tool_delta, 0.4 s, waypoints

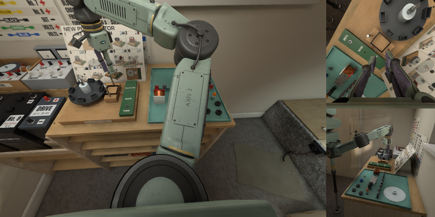R -238 290 457, 0 100 0, -70 -1 72, 24. Base. Head -3 52. Camera 468, 0 78 62, 100 0 0

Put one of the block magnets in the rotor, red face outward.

R390431549500500553500 B500500500 E501499
